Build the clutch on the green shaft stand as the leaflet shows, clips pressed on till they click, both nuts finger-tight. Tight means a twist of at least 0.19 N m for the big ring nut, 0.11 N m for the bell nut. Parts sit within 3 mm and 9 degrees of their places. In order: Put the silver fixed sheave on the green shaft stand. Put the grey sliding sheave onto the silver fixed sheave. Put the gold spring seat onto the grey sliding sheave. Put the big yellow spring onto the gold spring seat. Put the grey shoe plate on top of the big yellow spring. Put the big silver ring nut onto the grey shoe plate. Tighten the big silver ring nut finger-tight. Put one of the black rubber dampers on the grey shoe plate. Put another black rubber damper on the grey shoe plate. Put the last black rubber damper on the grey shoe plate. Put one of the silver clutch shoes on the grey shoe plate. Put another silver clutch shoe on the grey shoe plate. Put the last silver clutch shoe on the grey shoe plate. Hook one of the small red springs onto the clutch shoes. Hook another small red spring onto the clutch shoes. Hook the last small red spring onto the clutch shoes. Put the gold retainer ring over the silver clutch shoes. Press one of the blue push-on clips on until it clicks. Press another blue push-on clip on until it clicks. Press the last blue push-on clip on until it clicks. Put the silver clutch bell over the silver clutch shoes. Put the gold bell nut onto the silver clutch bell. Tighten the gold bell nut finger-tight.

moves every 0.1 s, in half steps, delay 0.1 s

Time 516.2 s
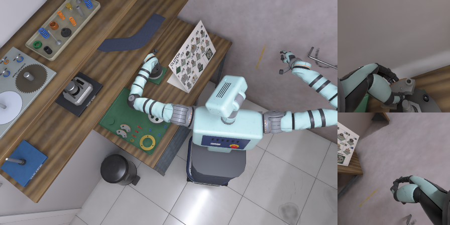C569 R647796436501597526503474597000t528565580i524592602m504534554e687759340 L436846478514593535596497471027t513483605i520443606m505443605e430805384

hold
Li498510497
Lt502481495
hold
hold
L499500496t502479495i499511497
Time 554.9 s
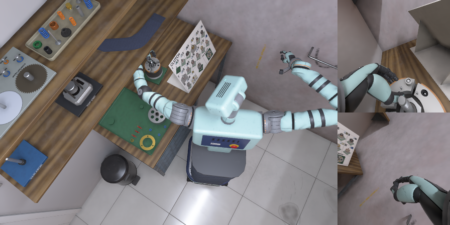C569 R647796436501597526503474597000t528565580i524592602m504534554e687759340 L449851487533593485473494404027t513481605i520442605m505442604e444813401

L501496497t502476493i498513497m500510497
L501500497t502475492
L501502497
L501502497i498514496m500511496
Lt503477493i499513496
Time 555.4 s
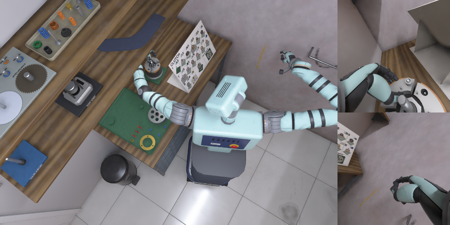C569 R647796436501597526503474597000t528565580i524592602m504534554e687759340 L449852487533593485473494404027t513481605i520442606m505441605e444813401

hold
Lt502479494m499510497
Li498512497m499509497
L501498497t502480494i498511497
L502504499499500498500
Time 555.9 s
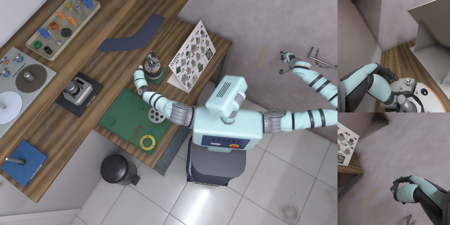C569 R647796436501597526503474597000t528565580i524592602m504534554e687759340 L449852487533593485473494404027t513481605i520442606m505442605e444813401

L502508499t502481495
L501504497t502480494m500509497
Lt502478494i499512497
hold
hold
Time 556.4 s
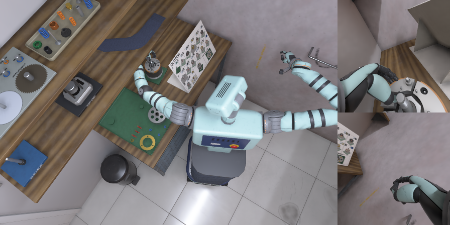C569 R647796436501597526503474597000t528565580i524592602m504534554e687759340 L449853487534593484473493404027t513481605i520442606m505442605e445814402

L496498498500492500500
L493498497500482500500
L492498498500478500500
L492498498502478499500
L492498498502478499500
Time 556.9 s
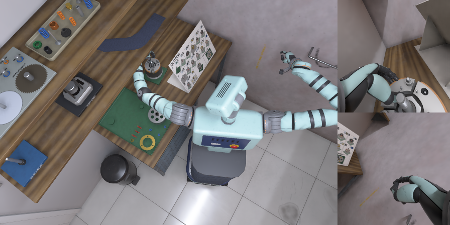C569 R647796436501597526503474597000t528565580i524592602m504534554e687759340 L447853487536593489487493401027t513481605i521442606m505442605e442815398

L491498497500478500500
L491498497500478500500
L492498496500478500500
L492498496500478500500
L492498496502478499500
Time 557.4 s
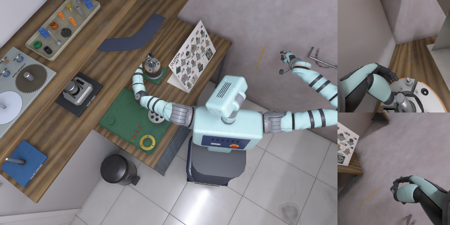C569 R647796436501597526503474597000t528565580i524592602m504534554e687760340 L445853487537593496507493400027t514481605i521442606m505442605e439815393

L492498496502480499500
L492498496501482502500
L495496496501488502500
L501496497500496500500
hold
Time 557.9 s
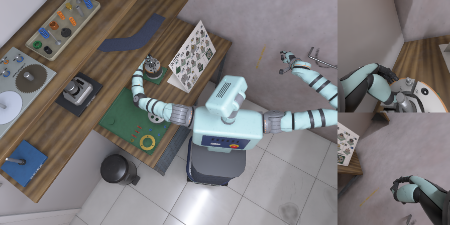C569 R647796436501597526503474597000t528565580i524592602m504534554e687760340 L443854487537593502522494403027t513481605i521442606m505442605e437815389

hold
Lt502484496i498509498m500507498
Lt501495499i499503499m500502499
Lt500501500i500499500m500499500
Lt500501500m500499500
Lt500502500i500498500m500499500
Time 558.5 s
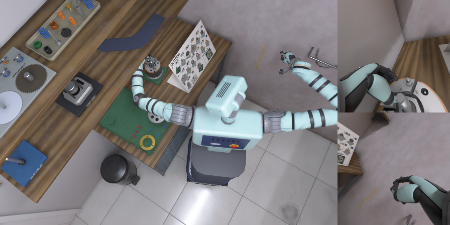C569 R647796436501597526503474597000t528565580i524592602m504534554e687760340 L443854487537593502521493403029t513482605i520440606m505440605e437815389

Lt500503500i500498500m500498500
Lt500505500i500496500m500496500
Lt500506500
Lt500507500i500498500m500499500
L501498497
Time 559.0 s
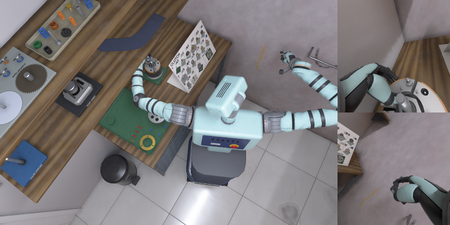C569 R647796436501597526503474597000t528565580i524592602m504534554e687760340 L443853487537593502522493403035t513483604i521436606m505436606e437815390

L501494497t500507501
L501476497
L501452497t501504500
L502430496
L503420498
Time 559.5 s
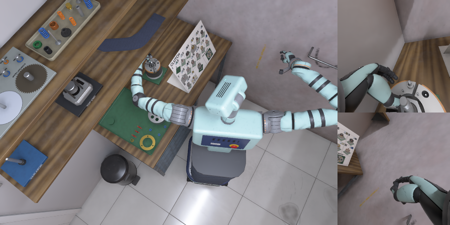C569 R647796436501597526503474597000t528565580i524592602m504534554e687759340 L443847487537593502522493403041t513490605i521436606m505436605e435811389

L501426497t500498500i500499500
L501440497t500495500i500500499
L502466499
L499488498
Lt499498500
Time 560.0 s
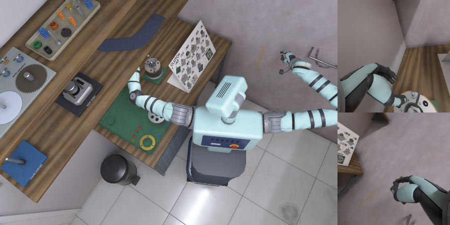C569 R647796436501597526503474597000t528565580i524592602m504534554e687760340 L443833486537593502522493403038t513487605i521436605m505436605e433805390

hold
hold
Lt500502500i499496501m500503498
Lt500510501i497488502m499515489
Lt500519500i496480500m499525473
Lt500522498i495481498m500522465
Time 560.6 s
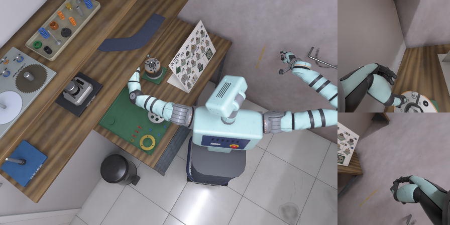C569 R647796436501597526503474597000t528565580i524592602m504534554e687760340 L443833486537593502522493403041t513491605i519428607m505446599e433805390

Lt500516498i495487497m501512472
Lm501501485
Lm500501493
Lm500500496
hold
